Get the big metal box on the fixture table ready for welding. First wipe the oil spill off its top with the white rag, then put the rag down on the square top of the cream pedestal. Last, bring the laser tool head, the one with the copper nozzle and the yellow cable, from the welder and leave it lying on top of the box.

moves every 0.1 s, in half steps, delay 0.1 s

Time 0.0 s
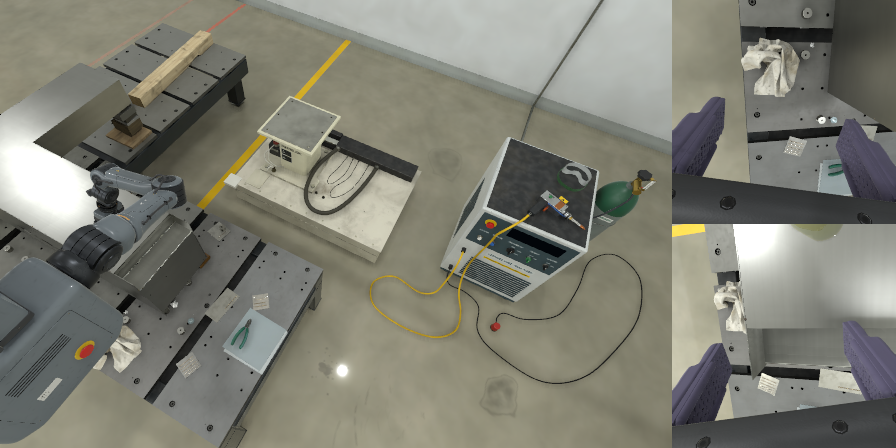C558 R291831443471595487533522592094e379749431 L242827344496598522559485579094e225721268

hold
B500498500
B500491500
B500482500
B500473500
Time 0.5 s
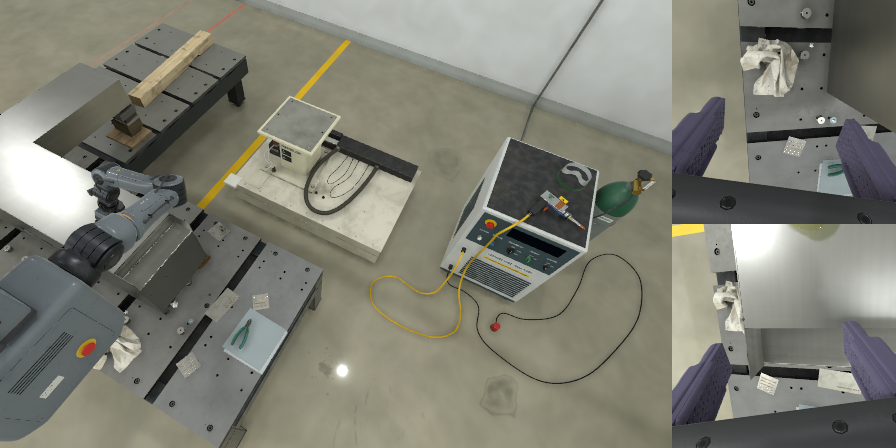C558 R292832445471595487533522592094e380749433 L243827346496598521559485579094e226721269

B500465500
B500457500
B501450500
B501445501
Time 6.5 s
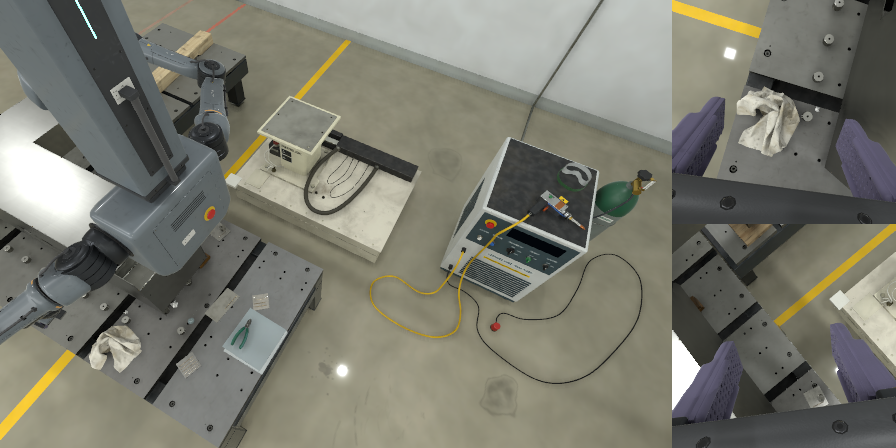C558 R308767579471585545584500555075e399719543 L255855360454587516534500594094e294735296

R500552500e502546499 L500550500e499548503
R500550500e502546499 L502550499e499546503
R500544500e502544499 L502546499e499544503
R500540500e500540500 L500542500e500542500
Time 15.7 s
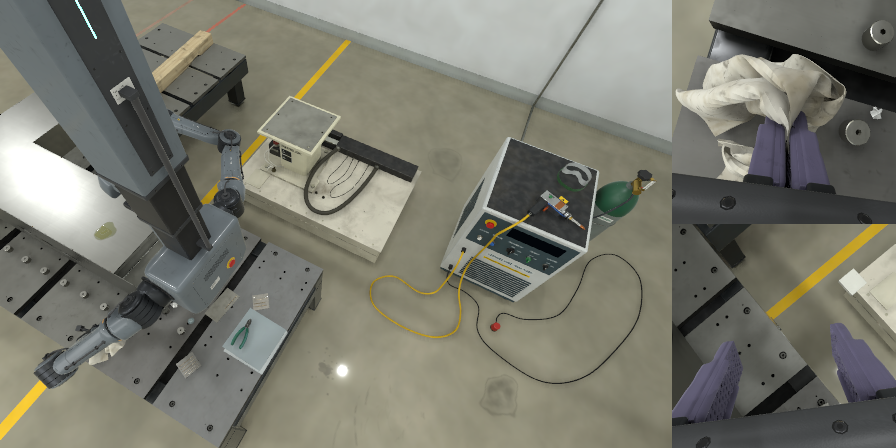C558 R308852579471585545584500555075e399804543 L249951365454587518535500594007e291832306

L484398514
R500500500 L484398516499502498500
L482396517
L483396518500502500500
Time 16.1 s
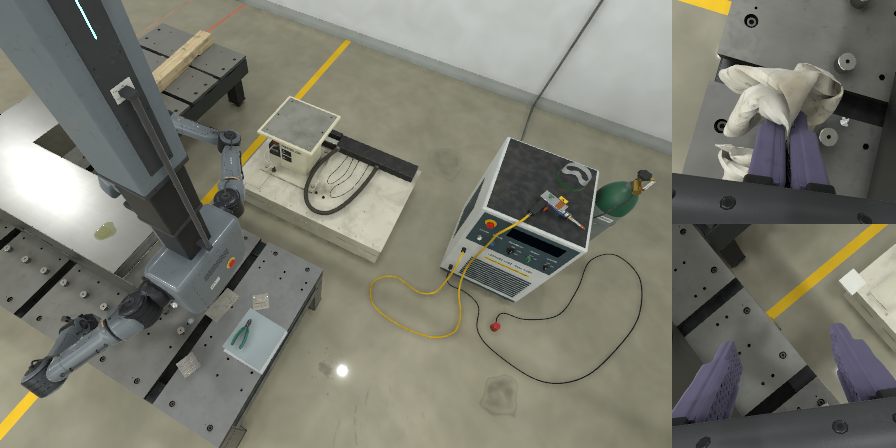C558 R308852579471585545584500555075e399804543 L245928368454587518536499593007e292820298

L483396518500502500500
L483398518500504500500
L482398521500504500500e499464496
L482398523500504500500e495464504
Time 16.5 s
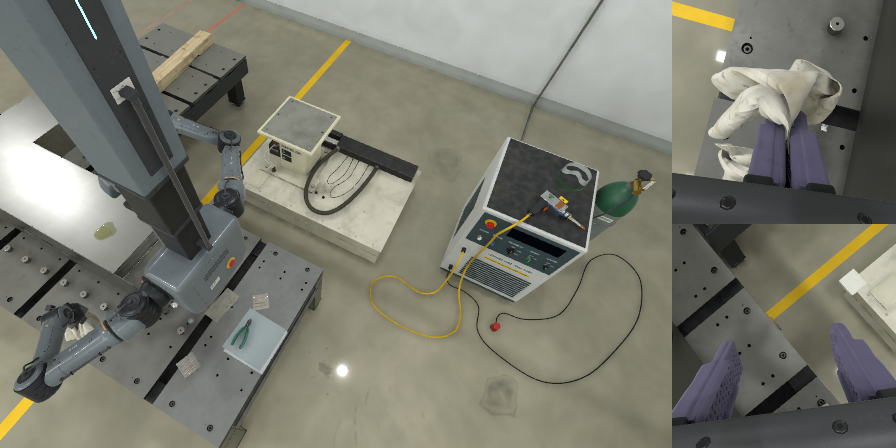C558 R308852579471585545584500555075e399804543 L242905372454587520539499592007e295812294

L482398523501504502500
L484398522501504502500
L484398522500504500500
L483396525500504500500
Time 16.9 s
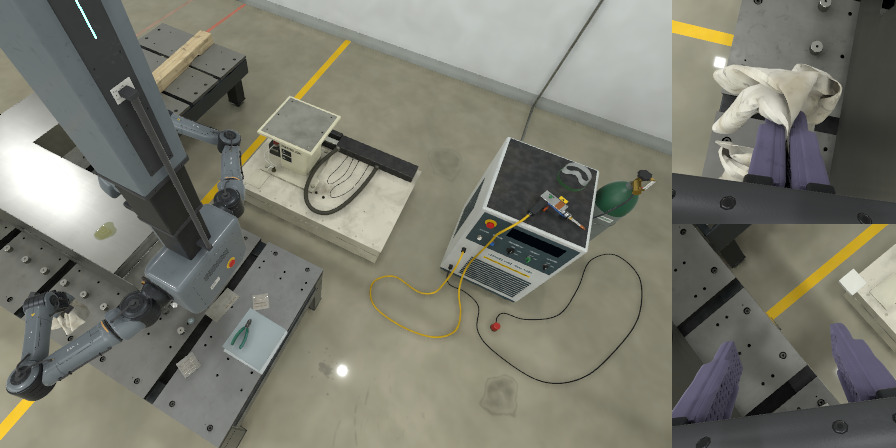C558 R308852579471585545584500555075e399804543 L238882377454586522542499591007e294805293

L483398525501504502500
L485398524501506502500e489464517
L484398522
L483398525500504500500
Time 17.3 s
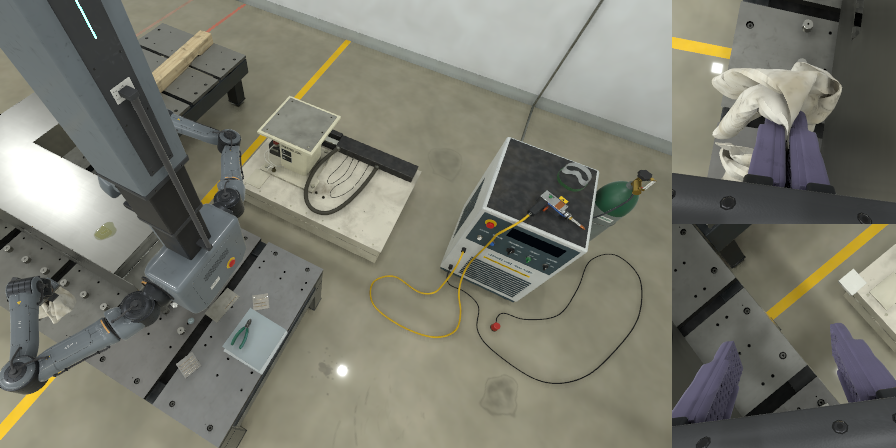C558 R308852579471585545584500555075e399804543 L235859382454585524545499589007e292798296

L491402535501508502500
L499406547501510502500e485444537
L511418564501512502500e488426544
L521432575501514502500e490426550
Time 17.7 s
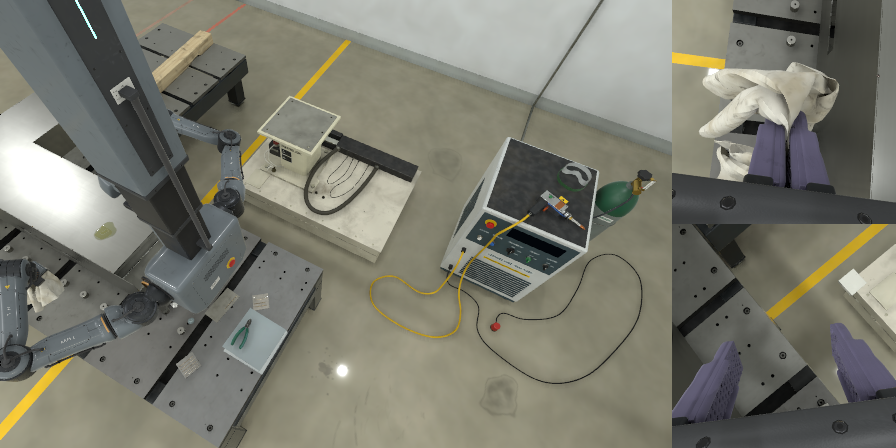C558 R308852579471585545584500555075e399804543 L233838391454585527550499586007e288789303

L534452586501516502500e486446553
L540470588501516502500e485464554
L536486574501514502500e486478547
L527492554503512501500e491486535
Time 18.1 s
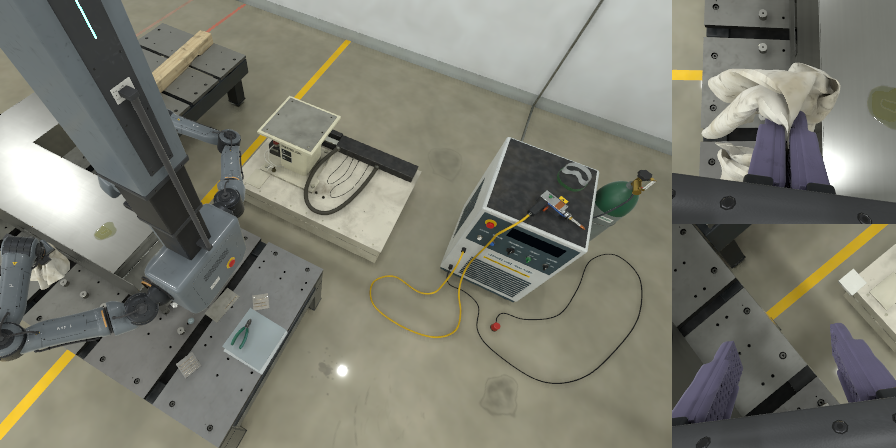C558 R308852579471585545584500555075e399804543 L241828410457584532560500580007e285776315

L515496526502506499500
L504500507
hold
hold
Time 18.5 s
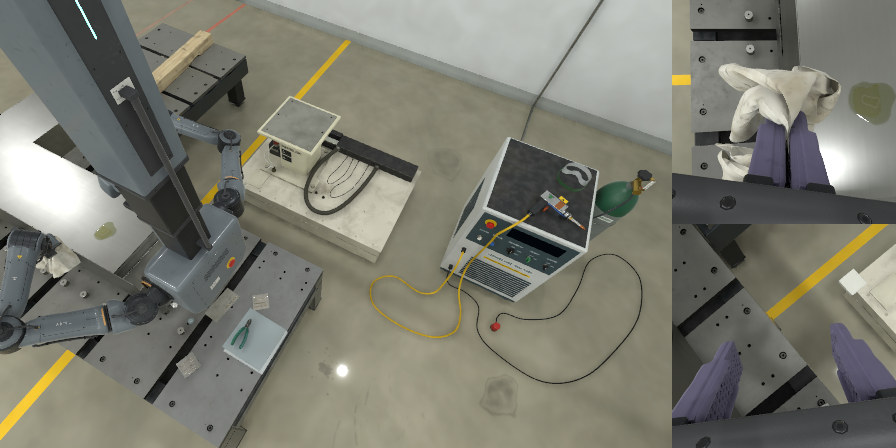C558 R308852579471585545584500555075e399804543 L243828415458584535563500578007e284774319

hold
hold
hold
hold
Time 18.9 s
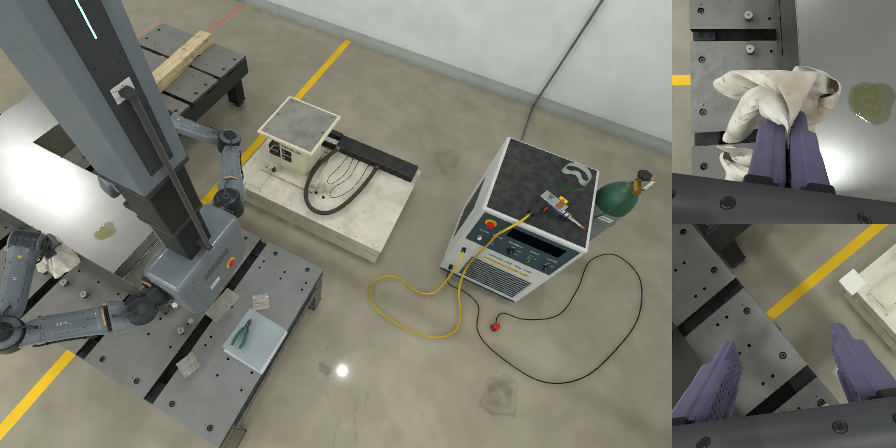C558 R308852579471585545584500555075e399804543 L243828415458584535563500578007e284774319

hold
hold
hold
hold
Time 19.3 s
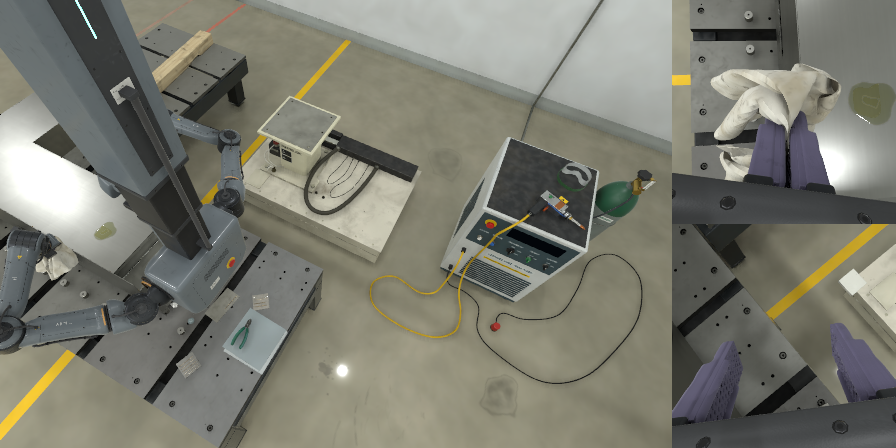C558 R308852579471585545584500555075e399804543 L243828415458584535563500578007e284774319

hold
L503512520500502500500
L507528544500506500500
L512546566500508500500
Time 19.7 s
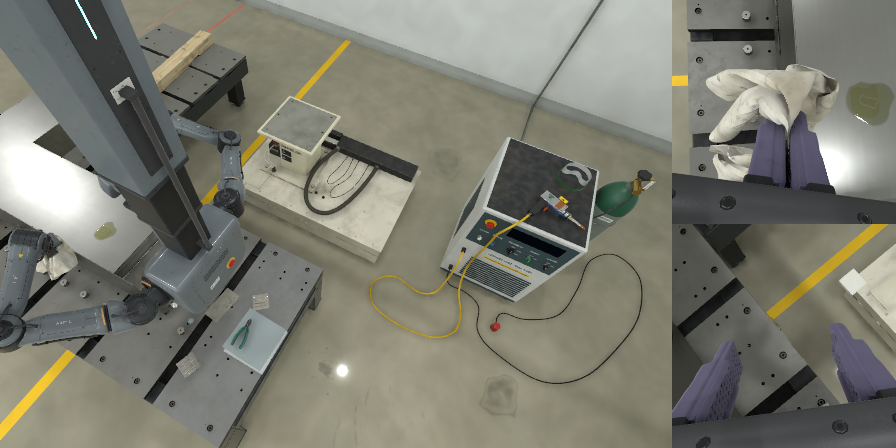C558 R308852579471585545584500555075e399804543 L243830418458584535564500577007e283775320

L513554580500510500500
L515560586500512500500
L515560586500510500500
L515562581500510500500
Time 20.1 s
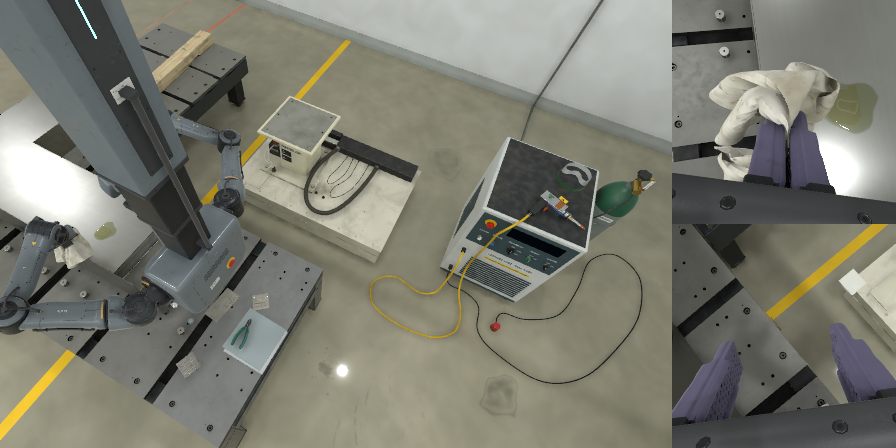C558 R308852579471585545584500555075e399804543 L246842436462584538570500572007e278778334

L513566576500510500500e490522569
L512572561500508500500
L511576545
L510578530
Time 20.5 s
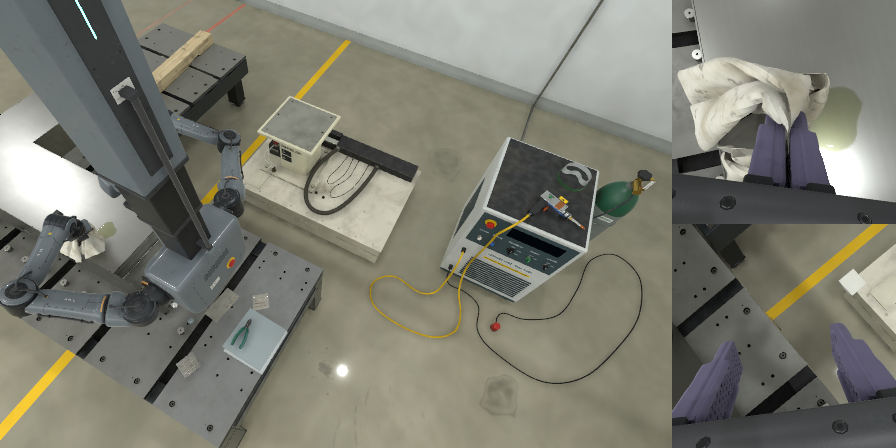C558 R308852579471585545584500555075e399804543 L249858451464585539574500567007e275783350

L511576520
L523564513
L540550512
L555528524
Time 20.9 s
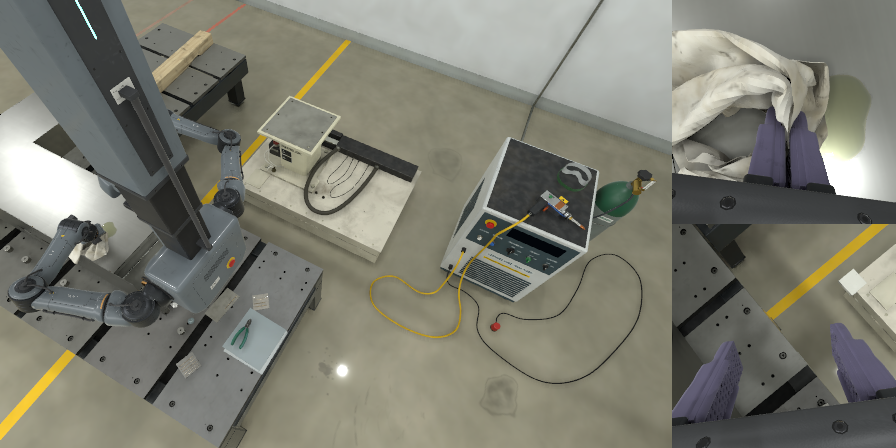C558 R308852579471585545584500555075e399804543 L253873455464584540574500567007e274792356

L561508536
L554504553e512498566
L536504568e517498575
L506504574e519504568
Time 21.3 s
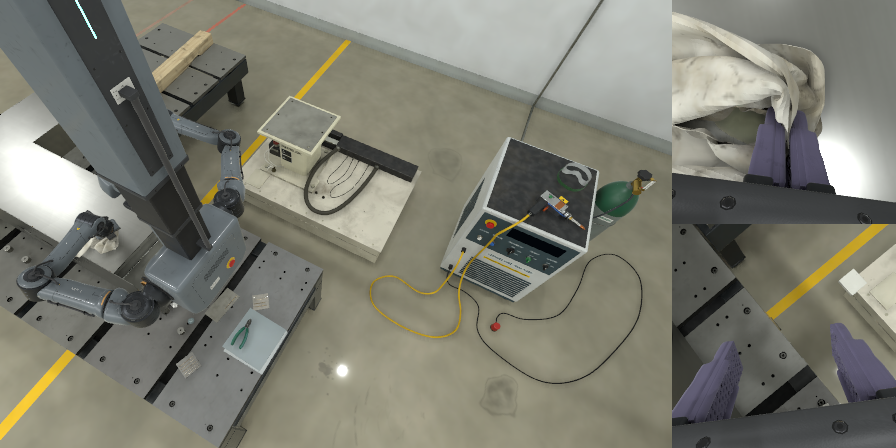C558 R308852579471585545584500555075e399804543 L264875465464584540574500567007e275794366

L480504570e518510559
L452504544e511508532
L432504511
L429504471
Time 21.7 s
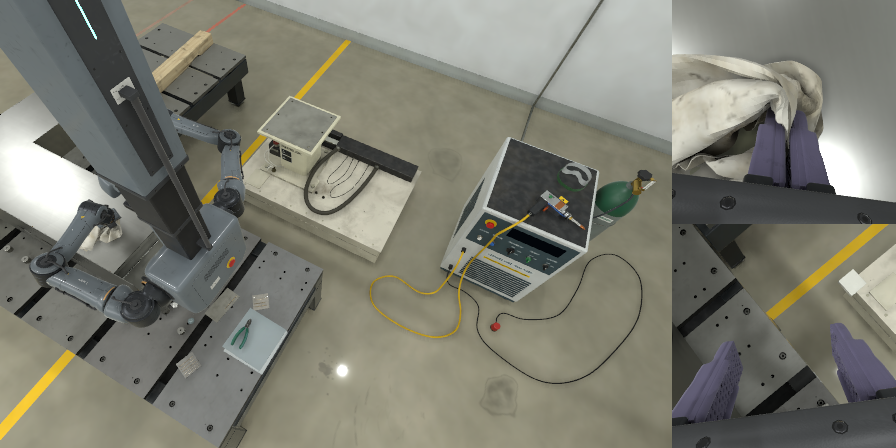C558 R308852579471585545584500555075e399804543 L258875477464584540574500567007e279795379

L441504444
L462504426
L485504420
L518504428
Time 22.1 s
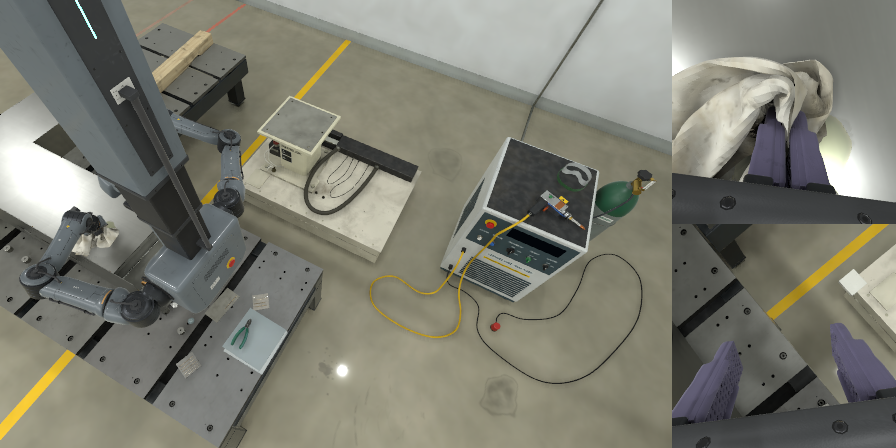C558 R308852579471585545584500555075e399804543 L248875465464584540574500567007e276795368

L548504448
L566504482
L570504518e506490530
L559504548
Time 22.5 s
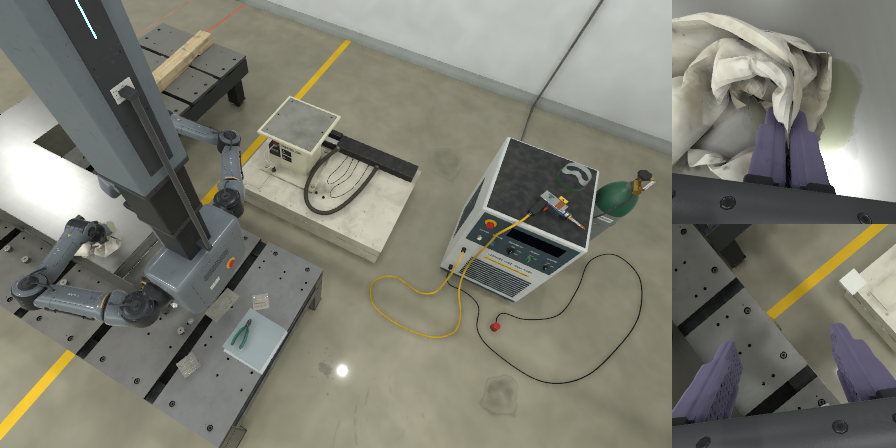C558 R308852579471585545584500555075e399804543 L258875458464584540574500567007e274794359

L540504567
L515504575
L489504572
L457504548
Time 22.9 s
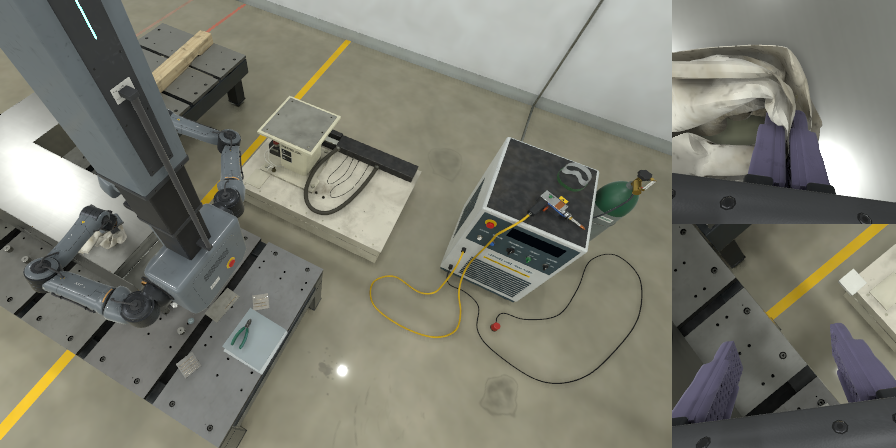C558 R308852579471585545584500555075e399804543 L264875472464584540574500567007e277794373

L435502520
L428504482
L434504451
L455504429
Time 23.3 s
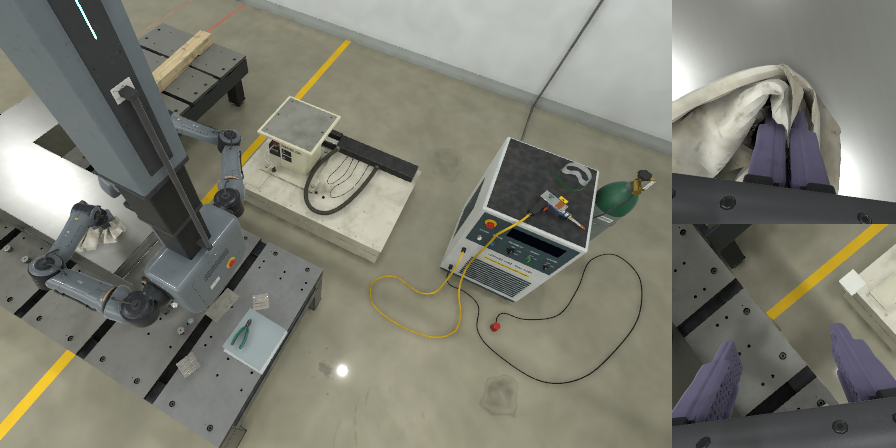C558 R308852579471585545584500555075e399804543 L252875474464584540574500567007e278795377

L479504420
L513504426e487490432
L541504442e493488449
L559504480e499492492
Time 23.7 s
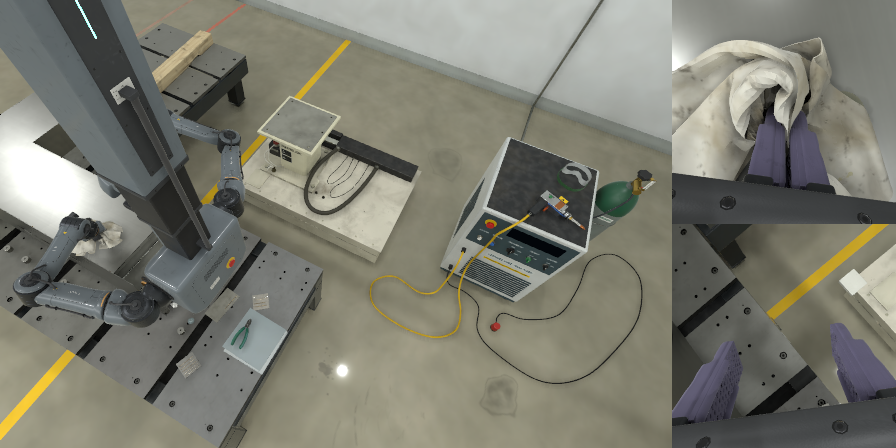C558 R308852579471585545584500555075e399804543 L250875459464584540574500567007e274794361

L565504518
L559504550
L542504566
L515504575
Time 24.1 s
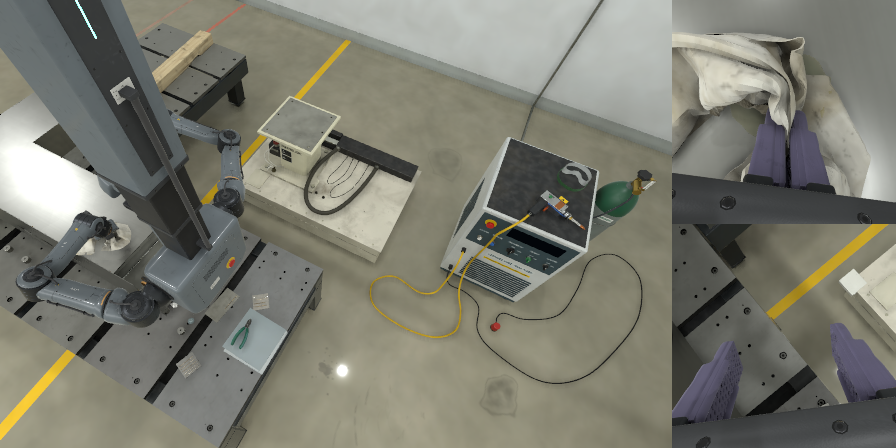C558 R308852579471585545584500555075e399804543 L263875465464584540574500567007e275793365

L490502571
L459502541
L436502505
L433502466
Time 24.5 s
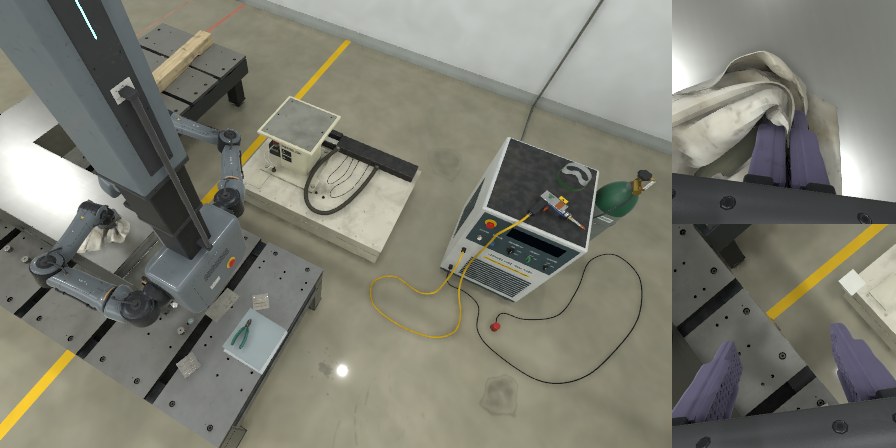C558 R309852579471585545584500555075e399804543 L258875477464585540574500567007e278795378

L446504440
L468504424e482488430
L491502423e486488427
L522502440e491494448
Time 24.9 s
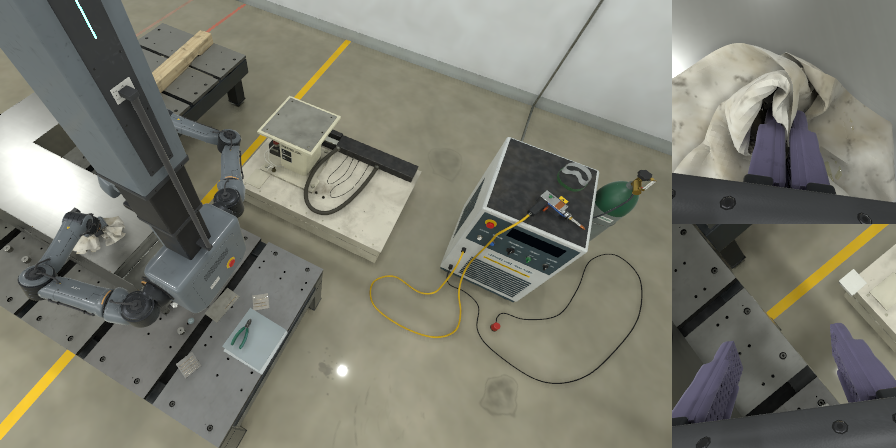C558 R308852579471585545584500555075e399804543 L249875464464584540574500567007e275794367

L550502468
L561502511
L556502546
L542502568
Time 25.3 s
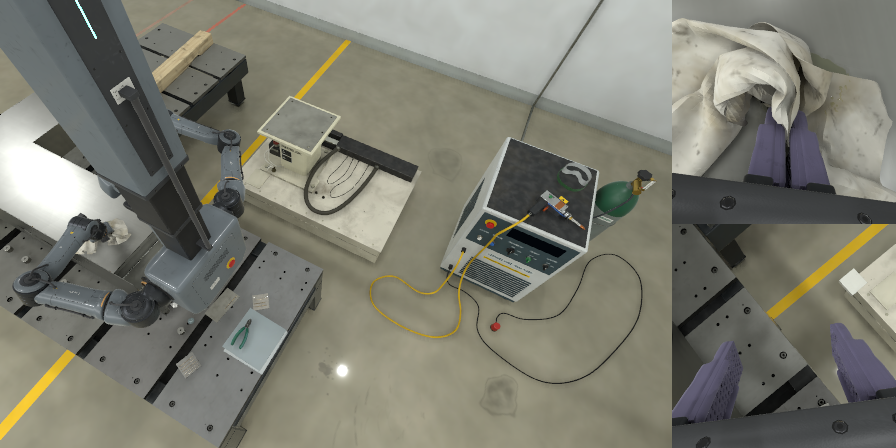C558 R308852579471585545584500555075e399804543 L259875461464584540574500567007e275793362

L523502574
L489502561
L459502540
L442502499
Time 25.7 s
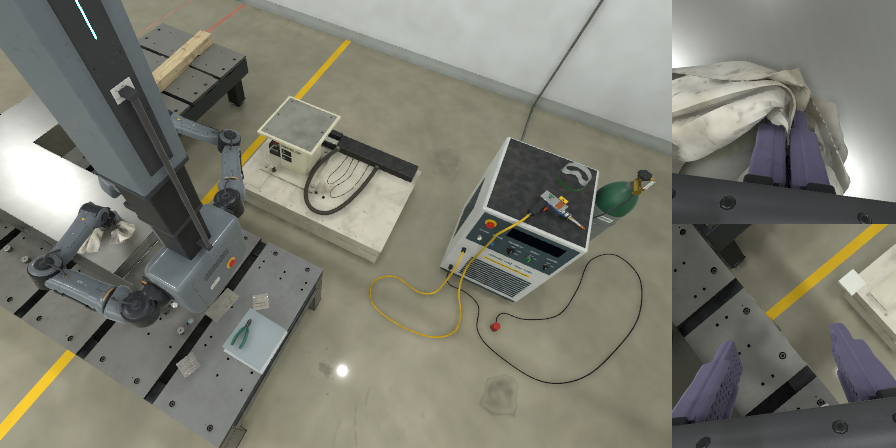C558 R308852579471585545584500555075e399804543 L261875475464585540574500567007e278794376

L442502459
L451502432e482490434
L472502423
L502502432
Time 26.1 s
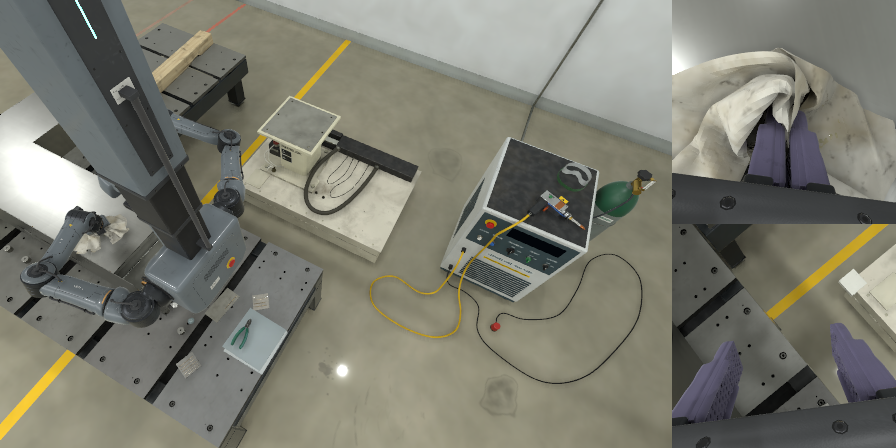C558 R308852579471585545584500555075e399804543 L250875466464584540574500567007e276794369

L529502450
L547502495
L553502537
L548502566
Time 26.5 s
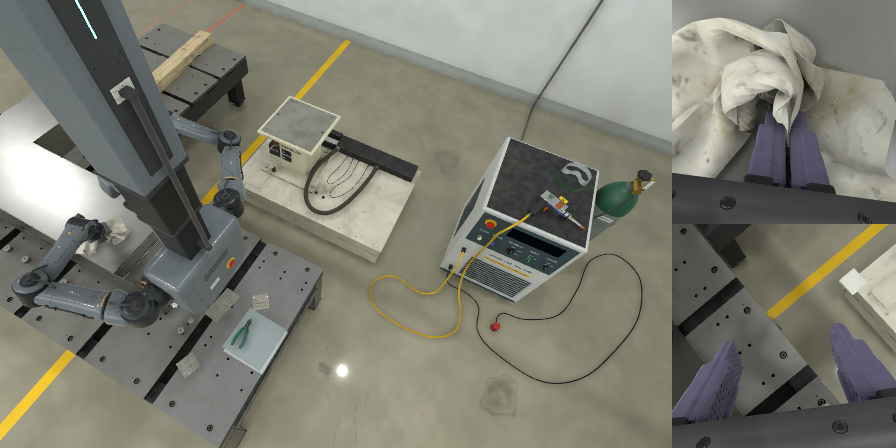C558 R308852579471585545584500555075e399804543 L257875460464584540574500567007e274793361

L532502574
L502502563
L474502543
L454502501
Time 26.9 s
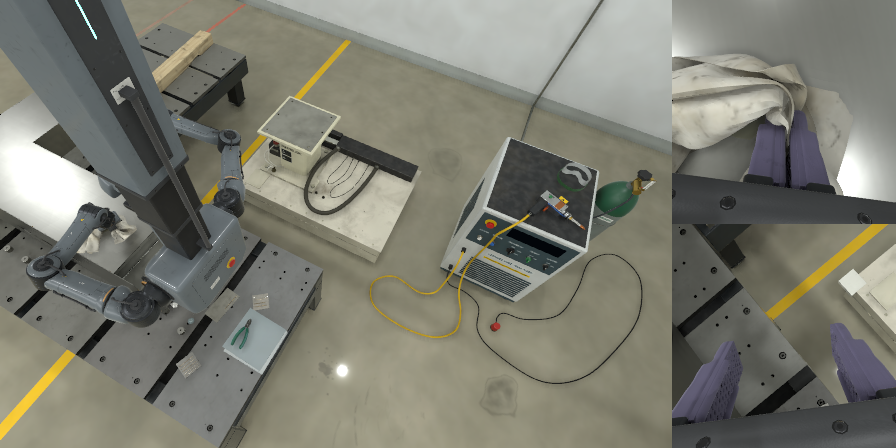C558 R308852579471585545584500555075e399804543 L261875475464585540574500567007e278794375

L448502459
L455502431e481494432
L467502422e484488427
L485502431
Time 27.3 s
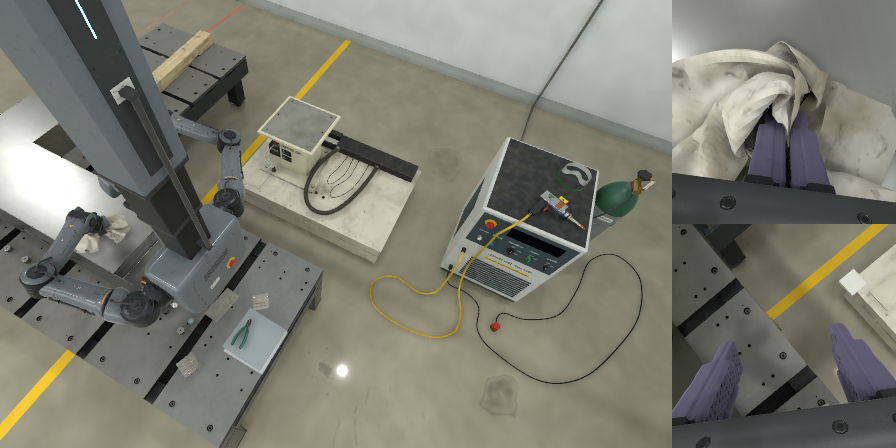C558 R308852579471585545584500555075e399804543 L251875465464584540574500567007e276794369

L500504443
L504504467
L502502487
hold
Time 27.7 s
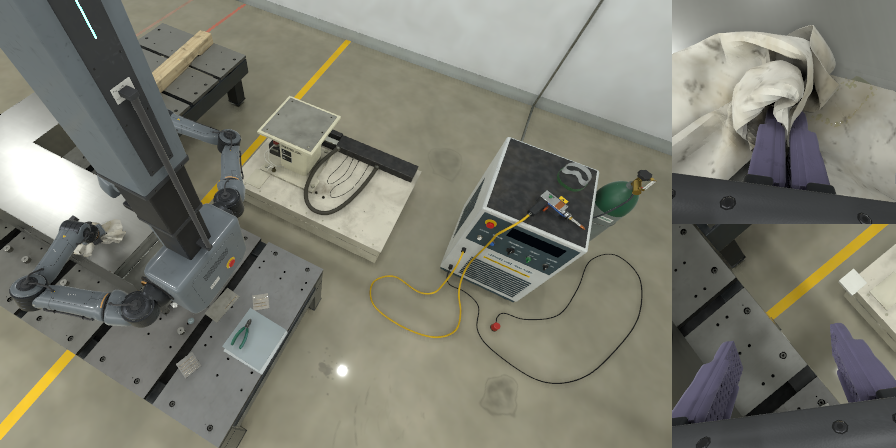C558 R308852579471585545584500555075e399804543 L251875456464584540574500567007e274793358

L499504496
hold
hold
L517502511
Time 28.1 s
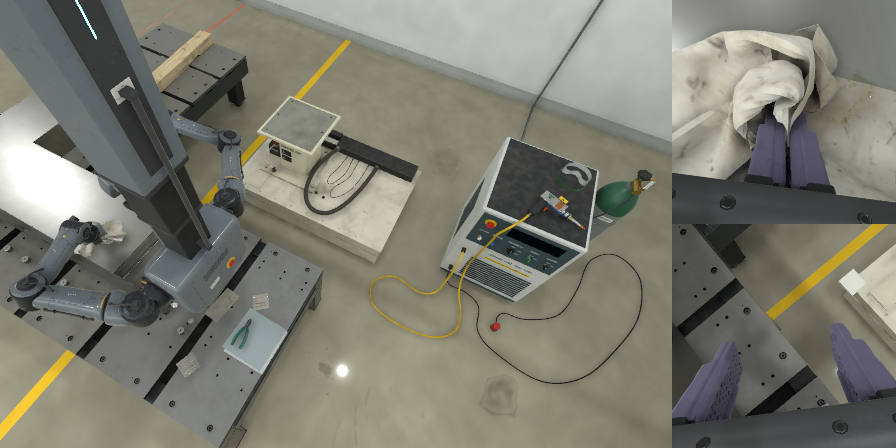C558 R308852579471585545584500555075e399804543 L251875456464584540574500567007e274793358

L537502528
L547502550
L543502565
L534502575
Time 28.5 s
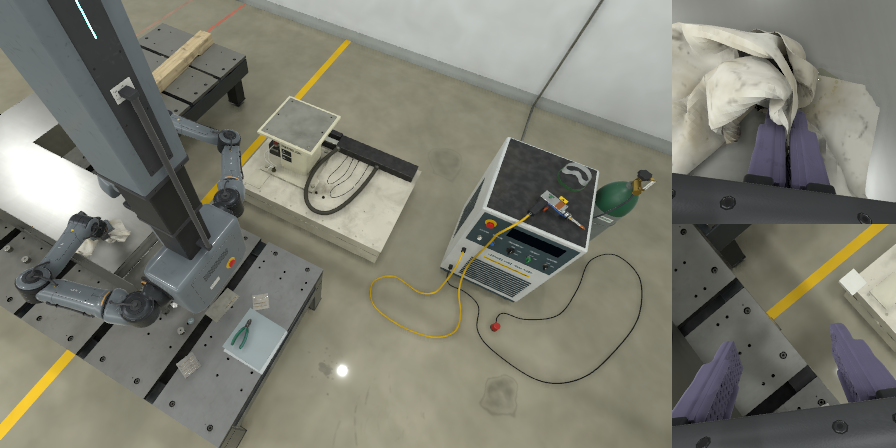C558 R308852579471585545584500555075e399804543 L258875464464584540574500567007e275793364

L520502571
L488502532
L459502486
L449502450e485494450
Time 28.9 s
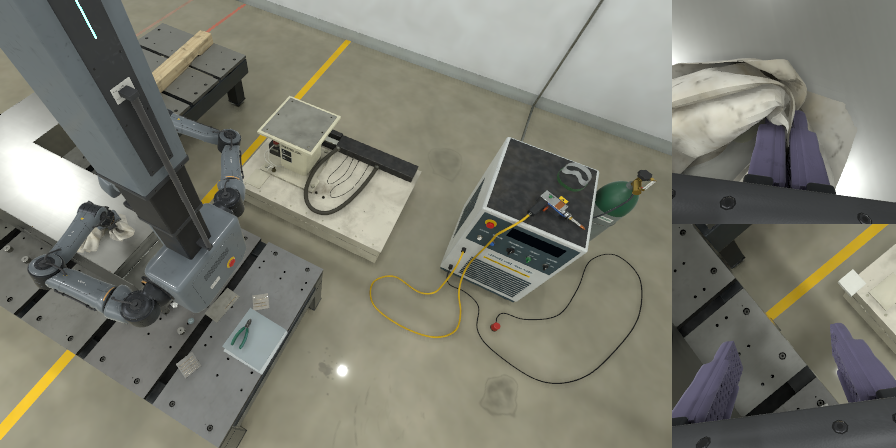C558 R309852579471585545584500555075e399804543 L259875475464584540574500567007e278794377

L457502430e483490432
L476502424
L496504434
L521504480
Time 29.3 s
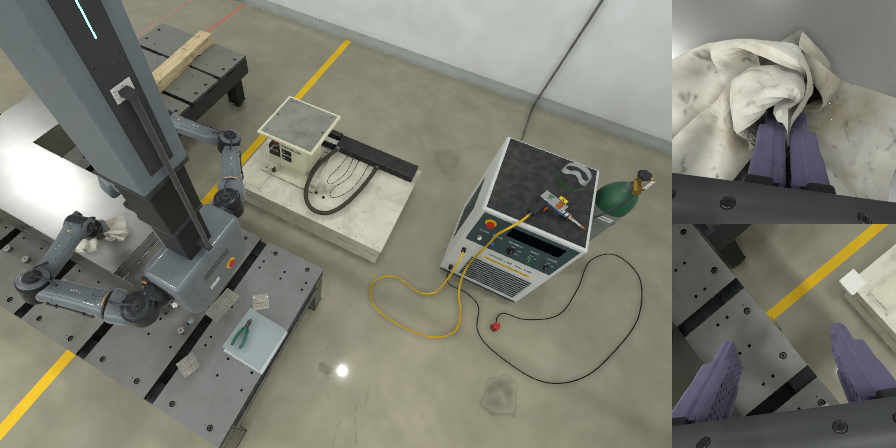C558 R308852579471585545584500555075e399804543 L252875460464584540574499567007e275793363

L543502532
L547502564
L538502574
L511502562
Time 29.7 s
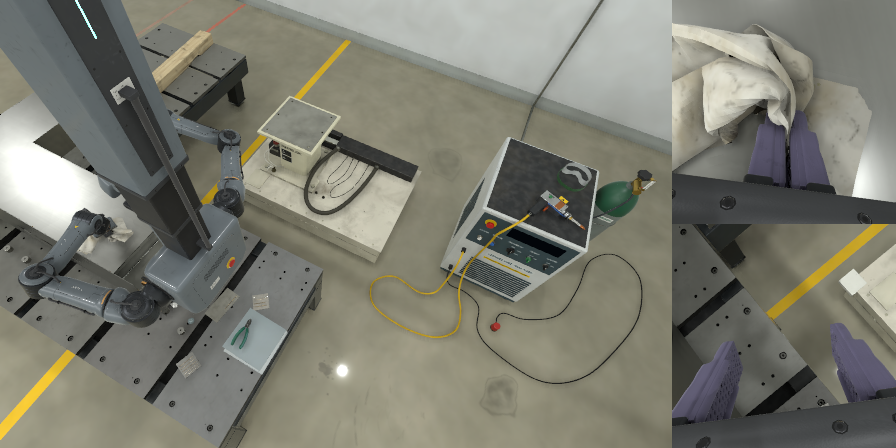C558 R308852579471585545584500555075e399804543 L260875468464584540574500567007e276793368

L484502541
L465502497
L457502454e486494452
L456502426e482488428
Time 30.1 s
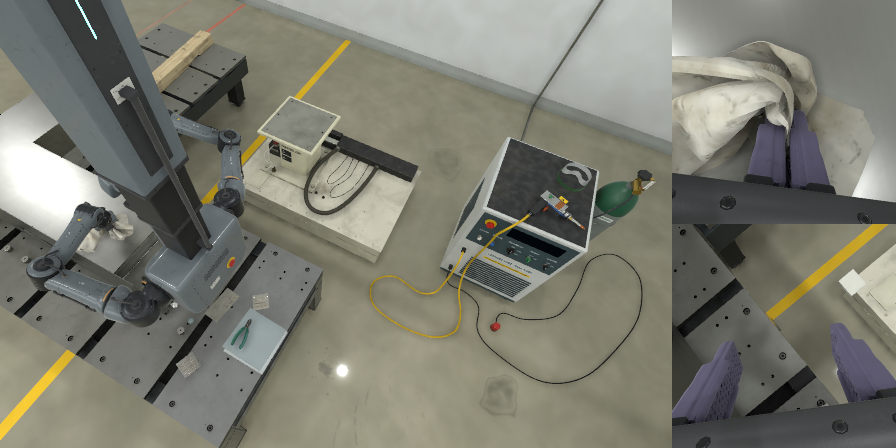C558 R308852579471585545584500555075e399804543 L255875471464584540574500567007e277794372

L470504424
L500504449
L529502480
L543504519
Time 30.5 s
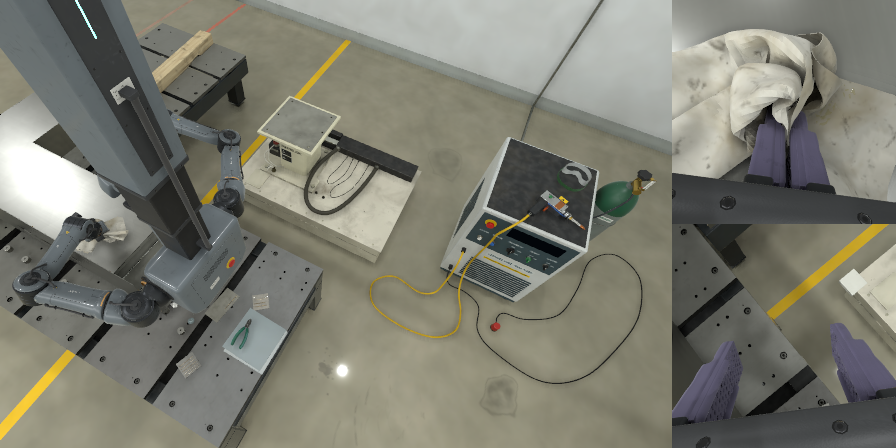C558 R308852579471585545584500555075e399804543 L253875460464584540574500567007e275793362

L544504555
L536502574
L523502573
L491502535
